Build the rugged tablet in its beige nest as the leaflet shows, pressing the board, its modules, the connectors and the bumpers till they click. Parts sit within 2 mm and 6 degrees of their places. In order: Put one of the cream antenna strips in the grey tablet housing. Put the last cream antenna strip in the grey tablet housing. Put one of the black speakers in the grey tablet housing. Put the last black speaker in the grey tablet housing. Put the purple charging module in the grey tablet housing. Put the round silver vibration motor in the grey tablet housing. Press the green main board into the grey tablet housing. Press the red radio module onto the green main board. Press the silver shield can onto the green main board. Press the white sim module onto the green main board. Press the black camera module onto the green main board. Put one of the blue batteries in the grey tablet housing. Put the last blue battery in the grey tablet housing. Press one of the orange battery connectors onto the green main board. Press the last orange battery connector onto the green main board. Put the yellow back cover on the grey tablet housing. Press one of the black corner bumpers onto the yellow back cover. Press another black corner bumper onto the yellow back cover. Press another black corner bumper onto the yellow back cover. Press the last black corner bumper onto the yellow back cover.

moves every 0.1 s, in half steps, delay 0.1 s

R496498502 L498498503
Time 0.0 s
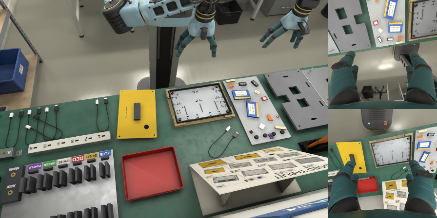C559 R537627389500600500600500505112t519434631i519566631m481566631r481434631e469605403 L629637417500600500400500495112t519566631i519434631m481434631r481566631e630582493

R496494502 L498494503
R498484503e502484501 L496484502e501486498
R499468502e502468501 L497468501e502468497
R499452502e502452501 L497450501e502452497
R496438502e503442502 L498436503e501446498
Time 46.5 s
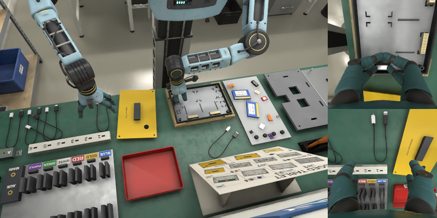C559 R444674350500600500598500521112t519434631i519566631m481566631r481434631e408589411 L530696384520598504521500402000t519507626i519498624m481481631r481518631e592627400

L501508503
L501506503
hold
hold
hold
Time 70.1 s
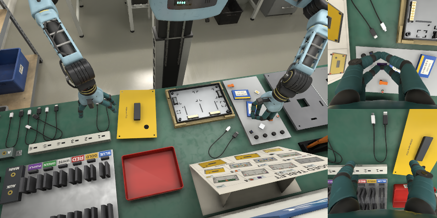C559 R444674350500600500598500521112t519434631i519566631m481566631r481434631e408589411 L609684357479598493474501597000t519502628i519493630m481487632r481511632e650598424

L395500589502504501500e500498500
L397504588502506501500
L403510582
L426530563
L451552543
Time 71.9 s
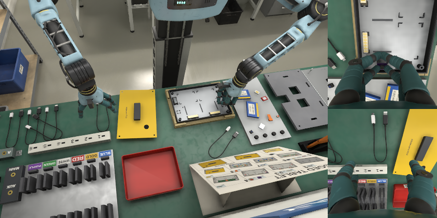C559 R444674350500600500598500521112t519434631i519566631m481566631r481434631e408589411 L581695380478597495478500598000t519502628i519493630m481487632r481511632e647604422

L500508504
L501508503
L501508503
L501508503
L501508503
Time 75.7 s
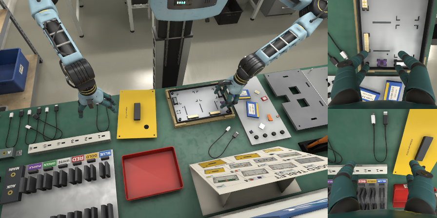C559 R444674350500600500598500521112t519434631i519566631m481566631r481434631e408589411 L581691380478597495478500598078t519548635i519454635m481454635r481546635e648602423

hold
hold
hold
L502482501t500498500i500504501m500504501r500497501
L510464499t500492503i500513504m500513504r500488504
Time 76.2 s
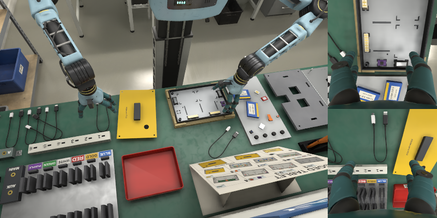C559 R444674350500600500598500521112t519434631i519566631m481566631r481434631e408589411 L581691380478597495478500598112t519565631i519434631m481434631r481565631e648602423

L532456493500494500500t500496500i500505500m500505500r500496500
L562462485500486500500t500492499i500508499m500508499r500493499
L592474477500478500500t500493498i500506498m500506498r500495498
L614488472500474500500t500491499i500508499m500508499r500492499
L626496467500472500500t500490499i500510499m500510499r500491499e521476547
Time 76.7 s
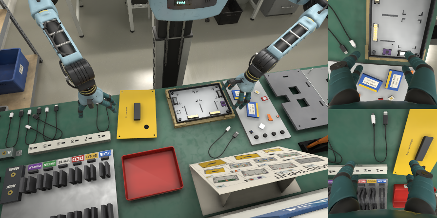C559 R444674350500600500598500521112t519434631i519566631m481566631r481434631e408589411 L592684377478597493470500595092t519554631i519446632m481446632r481555632e652598429

L629498466500470500500t500489495i500511496m500510496r500490499e517480542
L630498467500470500500t500488489i500511491m500511491r500490494
L630500467500468500500t500483483i500516484m500515484r500488487
L630500467498470499500t500485485i500515484m500515484r500484482
L630500467499470497500t500489489i500512487m500512487r500486485
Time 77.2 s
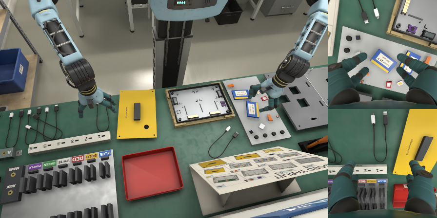C559 R444674350500600500598500521112t519434631i519566631m481566631r481434631e408589411 L619684370480597489450499587052t519533618i519465621m481464621r481539624e656595439

L630508467499470497500t500491494i500508491m500509491r500490489
L622520469499472497500t500491497i500508495m500508495r500491493
L593544476498478499500t500491498i500509497m500509497r500492496
L562564485498484499500i500508499m500509499r500491498
L532570493t500494498i500505497m500505497r500495497
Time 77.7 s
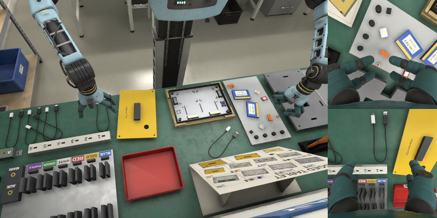C559 R444674350500600500598500521112t519434631i519566631m481566631r481434631e408589411 L644688363482597486434499575023t519518609i519479610m481479610r481522610e655596439

L513562498t500491495i500511492m500511492r500489492
L502540501t500499499i500504498m500504498r500496498
L499520502499500497500t500503502i500500502m500500502r500499502
L498506503
Lt500503502i500497503m500497503r500502503
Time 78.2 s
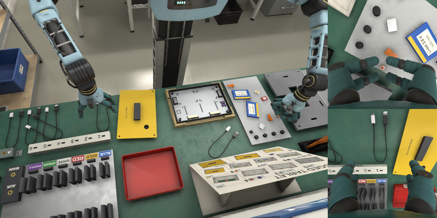C559 R444674350500600500598500521112t519434631i519566631m481566631r481434631e408589411 L646698363483597485432500573013t519515608i519486607m481486607r481515607e653601434

hold
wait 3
L497498501
hold
hold
hold
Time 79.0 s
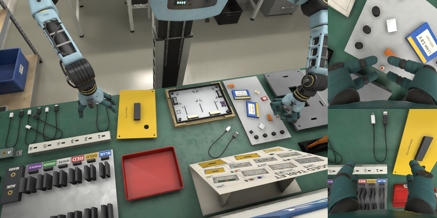C559 R444674350500600500598500521112t519434631i519566631m481566631r481434631e408589411 L646698363484597485432500574017t519516609i519484609m481484609r481516609e653601434

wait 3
L501514503
L501530503
L499536502
L502534501
L499524502
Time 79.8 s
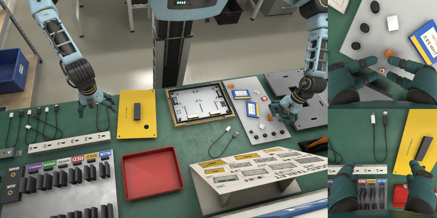C559 R444674350500600500598500521112t519434631i519566631m481566631r481434631e408589411 L646703363483597485432500574017t519516609i519484609m481484609r481516609e652603433

L501516503
L501508503
hold
hold
Lt500495500i500505500m500505500r500495500
hold
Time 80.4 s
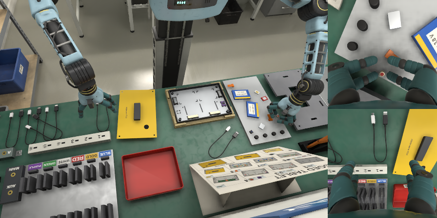C559 R444674350500600500598500521112t519434631i519566631m481566631r481434631e408589411 L646706363483597485432500574017t519516609i519484609m481484609r481516609e651605432

Lt500495500i500505500m500505500r500495500
Lt500495500i500505500m500505500r500495500
Lt500495500i500505500m500505500r500495500
Lt500495500i500505500m500501500r500499500
Lt500495500i500505500m500499500r500501500
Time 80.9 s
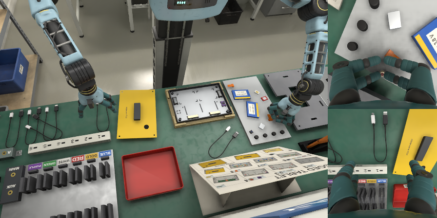C559 R444674350500600500598500521112t519434631i519566631m481566631r481434631e408589411 L646706363484597485432500574002t519509609i519491609m481490610r481510610e651605432

Lt500500499i500501499m500502498r500498498
Lt500499498i500503497m500505497r500495497
hold
Lt500498498i500504497m500505498r500495498
Lt500497498m500506497r500494497
hold
Li500505497m500507496r500493496
Lt500497498i500505496m500508495
Li500506496r500492495
Lt500496497m500509494r500491494
Li500506495
Lt500495497i500507495m500510493r500490493
hold
Li500508494m500511492r500489492
L499500502t500495496m500512492r500488492
L499494502i500509493e500492496
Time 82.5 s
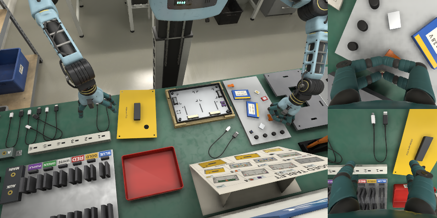C559 R444674350500600500598500521112t519434631i519566631m481566631r481434631e408589411 L646705363484598485432500574000t519505608i519494608m481491609r481509609e651605432

L499484502
L499470502m500512491
L501458503r500488491
L501454503
L499460502
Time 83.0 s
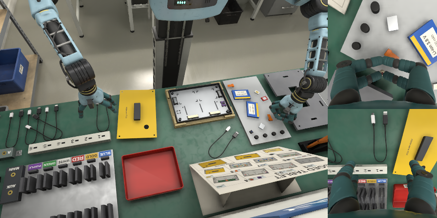C559 R444674350500600500598500521112t519434631i519566631m481566631r481434631e408589411 L646701363484597485432500574000t519505607i519495608m481491610r481509610e652602433

L501474503
hold
hold
hold
L499482502
L496464502
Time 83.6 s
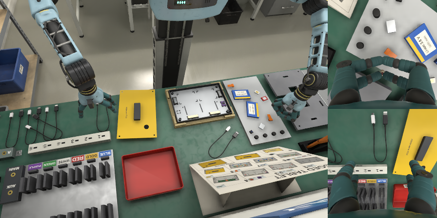C559 R444674350500600500598500521112t519434631i519566631m481566631r481434631e408589411 L646696363484597485432500574000t519505607i519495608m481491610r481509610e654600435

L485442503500502500500
L466432503500504500500
L437442505500508500500
L409462505500512500500
L393482505502514501500
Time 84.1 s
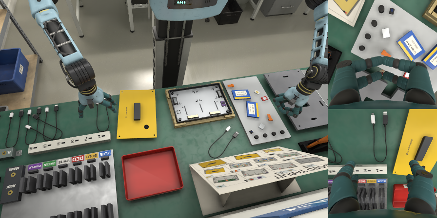C559 R444674350500600500598500521112t519434631i519566631m481566631r481434631e408589411 L641686363484597485434501575000t519505607i519495608m481491610r481509610e655596439

L386492505502514501500
L384498504501514503500e490500466
L383498506499514502500
L385498507499516502500
L384498508500516500500
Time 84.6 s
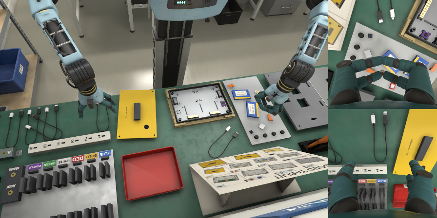C559 R444674350500600500598500521112t519434631i519566631m481566631r481434631e408589411 L618684363482597487441500581000t519505607i519495608m481491610r481509610e654595434

L383500506502514501500
L383500506500514500500
L383498506499514502500
L385498507499514502500e464508439
L385498507499514502500
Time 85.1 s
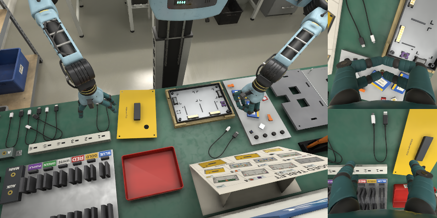C559 R444674350500600500598500521112t519434631i519566631m481566631r481434631e408589411 L593684364481598489450500587000t519505607i519495608m481491610r481509610e649598423

L385498507499514502500
L385498507500516500500
L385498507500516500500
L385498507499514502500
L385498507499514502500
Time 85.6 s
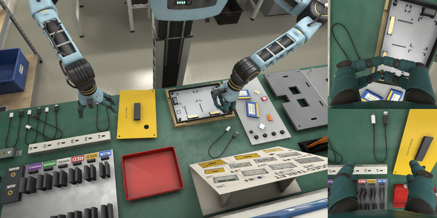C559 R444674350500600500598500521112t519434631i519566631m481566631r481434631e408589411 L568684365480598491460500592000t519505607i519495608m481491610r481509610e638600409

L385500507501514503500
L385500507499514502500
L385498507499514502500
L385500507499514502500e408510455
L391514508499514502500e406516463
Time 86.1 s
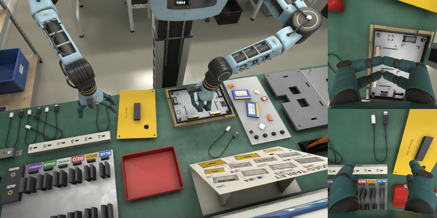C559 R444674350500600500598500521112t519434631i519566631m481566631r481434631e408589411 L543684366479598493470500595000t519505607i519495608m481491610r481509610e622605397

L401532507499512502500
L427556506499510502500
L456574504
L482574503
L496562502
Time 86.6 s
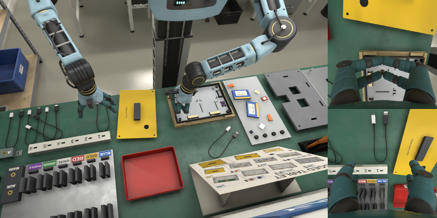C559 R444674350500600500598500521112t519434631i519566631m481566631r481434631e408589411 L524692366478597496478499598000t519505607i519495608m481491610r481509610e604610392

L502538501
L503518502
hold
hold
hold
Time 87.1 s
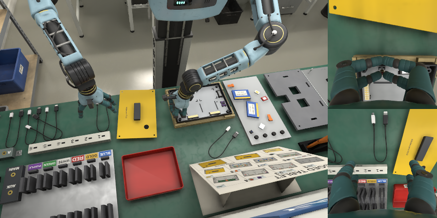C559 R444674350500600500598500521112t519434631i519566631m481566631r481434631e408589411 L523700366478597495478500598000t519505607i519495608m481491610r481509610e601615394

hold
hold
L503498502
hold
hold
L503500502
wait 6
L502502501
L503506502
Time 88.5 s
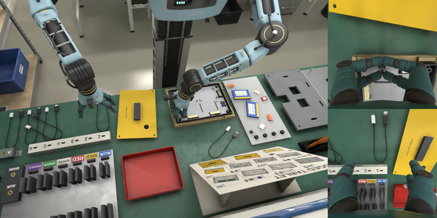C559 R444674350500600500598500521112t519434631i519566631m481566631r481434631e408589411 L524700366478597495478500598000t519505607i519495608m481491610r481509610e602615394

L503508502
L502508501
L502506501
L501506503
L501508503
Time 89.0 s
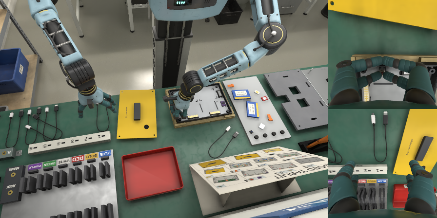C559 R444674350500600500598500521112t519434631i519566631m481566631r481434631e408589411 L524702366478597495478500598000t519505607i519495608m481491610r481509610e601615394

hold
L502504501
hold
hold
L501500503t500493495i500510491m500514488r500486488
L501498503t500492493i500513488m500517485r500483485
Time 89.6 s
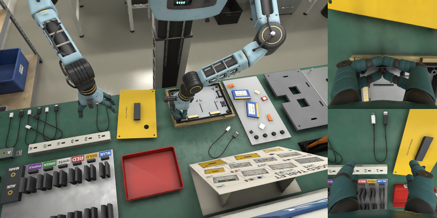C559 R444674350500600500598500521112t519434631i519566631m481566631r481434631e408589411 L524703366478597495478500598000t519505607i519495607m481491610r481509610e601616394

Lt500496495i500508492m500512489r500488489
Lt500504500i500498499m500502496r500498496
Lt500510502i500490502m500494499r500506499
Lm500493500r500507500
Lt500507502i500492502m500492501r500507501
Lm500496501
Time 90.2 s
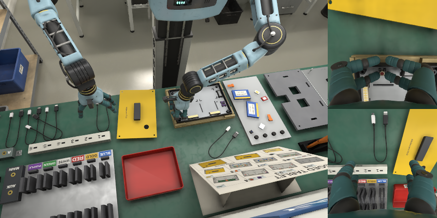C559 R444674350500600500598500521112t519434631i519566631m481566631r481434631e408589411 L524703366478597495478500598010t519514609i519487608m481486609r481514609e601616394

Lm500499500r500501500
R499498502t500501500i500499500m500499500r500501500 L502496501
R490498506502500501500 L501484503
R475498511504500500500t500505500i500495500m500495500r500505500 L502468504
R455498518506500501500t500509503i500487504m500487504r500513504 L503444502
R435498524508500502500t500504500i500496500m500496500r500504500 L510424503
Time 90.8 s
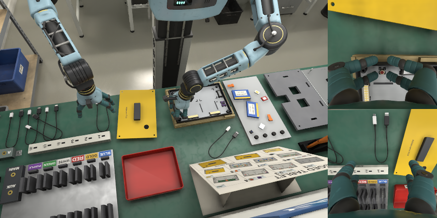C559 R443674351500600501598500521112t519435631i519565631m481565631r481435631e408589412 L524702366478597495478500598015t519516609i519485609m481484609r481516609e602615394

R413498530512498503500t500510499i500491499m500491499r500510499 L533414510501496498500
R396498534514498504500i500494498m500494498r500506498 L562416517501492498500
R386498537516498505500t500509499i500492499m500492499r500508499 L595438523500488500500
R382498540516500505500t500511499i500490499m500490499r500510499e495498525 L618462528502486501500
R379498540516500505500t500512500i500489500m500489500r500511500e495500520 L632480531502486501500
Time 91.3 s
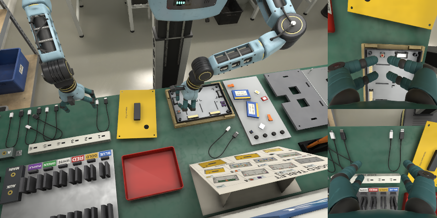C559 R423674357498600510598499522086t519449631i519552632m481552632r481449632e406587419 L533685368478597494474501597015t519516609i519485609m481484609r481516609e614606394

R377498539518498506500t500512500i500489500m500489500r500511500e496500511 L636488533503484499500
R376498541518498506500t500513500i500488500m500488500r500512500e498500503 L638490534503484499500
R377500539518498506500t500512500i500489500m500489500r500511500e501502494 L638488534501484498500
R386500537516498505500t500512500i500488500m500488500r500512500e502504489 L638488534501484498500
R396500534513498505500t500505500i500488500m500488500r500511500e502506485 L638486534501484498500
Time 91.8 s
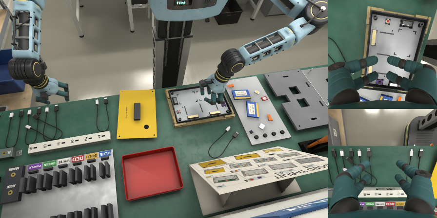C559 R397674365496597522597499523051t519468631i519536631m481536631r481464631e406587422 L561681374478597491464500593015t519516609i519485609m481484609r481516609e638600409

R418502529510500506500t500504500i500495500m500495500r500506500 L636486533503484499500
R438506522509500505500t500501500i500497499m500497499r500503499 L638486534503484499500
R465506512t500508498i500490497m500490497r500510497 L638486534503484499500
Rt500501500i500498500m500498500r500502500 L638486534501484498500
Rt500505499i500491498m500491498r500509498 L638486534501482498500
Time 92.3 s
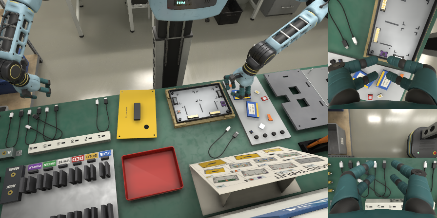C559 R380675370494595530597499523032t519476631i519525631m481525631r481475631e406588419 L589678381479597489453500588015t519516609i519485609m481484609r481516609e654594433

R501500503t500497501i500502501m500502501r500498501 L638486534501482498500
L638486534501484498500
Rr500496501 L639488532501484498500
L639490532500484500500
L636492533500484500500
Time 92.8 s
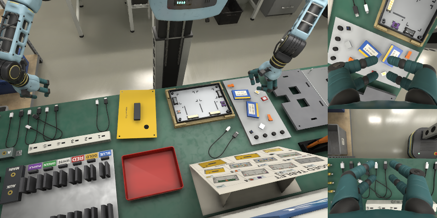C559 R380675371493595530597499523030t519476631i519523631m481523631r481477631e406588418 L618675387481597487443500582015t519516609i519485609m481484609r481516609e658591458

L630494532501484498500
L619496530501486498500
L599496525501488498500
L577498519500490500500
L548498512
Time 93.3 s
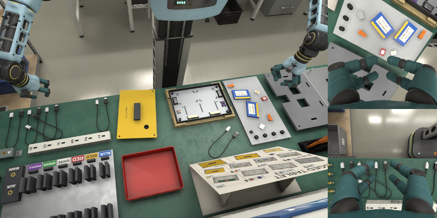C559 R380675370493595530597500523031t519476631i519524631m481524631r481476631e406588418 L644674393482597485435500576015t519516609i519485609m481484609r481516609e656589471

hold
hold
hold
L501500503
hold
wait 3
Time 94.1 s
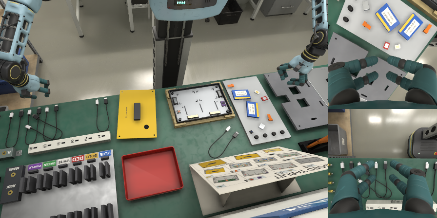C559 R380675370493595530597500523031t519476631i519524631m481524631r481476631e406588418 L650674394483597485432499574015t519516609i519485609m481484609r481516609e656589473

L499500502
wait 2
B500498500
L501500503 B501492500
B502482500
B503473500
B504465501
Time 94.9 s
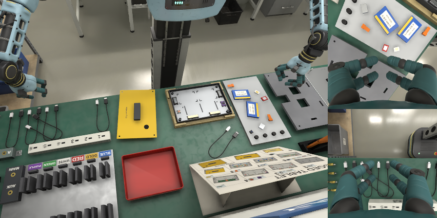C559 R376674369493595530597500523031t519476631i519524631m481524631r481476631e403588417 L646674393482597485432499574015t519516609i519485609m481484609r481516609e652589471

B505457501
B505450501
R497500501 B506446501
B507442501
B507439500
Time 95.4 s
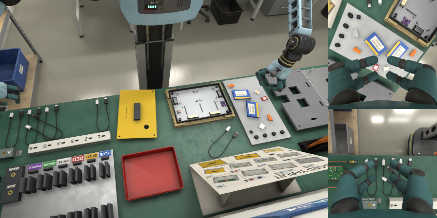C559 R351675360493595530597500524031t519476631i519524631m481524631r481476631e380588409 L620674385483597485432499573015t519516609i519485609m481484609r481516609e629589464

B507437501
B507438501
B506440501
B506443501
B506447501
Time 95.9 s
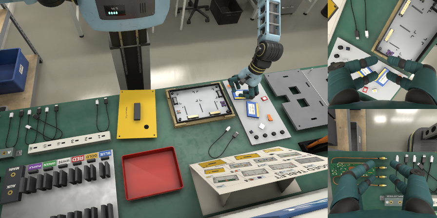C559 R318675348493595530597499524031t519476631i519524631m481524631r481476631e348588398 L588674374483597485432500573015t519516609i519485609m481484609r481516609e597589454

B505453500
B504459500
B504467500
B503476501
B502485500
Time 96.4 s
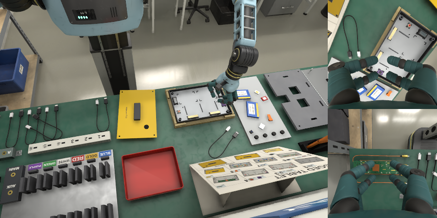C559 R296676341493595530597499524031t519476631i519524631m481524631r481476631e324588390 L566674367483597485432500573015t519516609i519485609m481484609r481516609e574589446

hold
hold
hold
hold
hold
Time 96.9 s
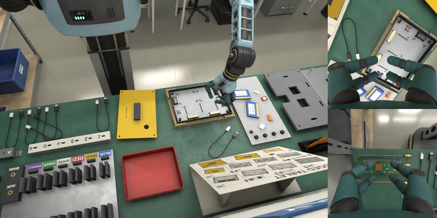C559 R295675340493595530597500524031t519476631i519524631m481524631r481476631e321588388 L565674367483597485432499573015t519516609i519485609m481484609r481516609e570589445

hold
hold
hold
hold
R502514504
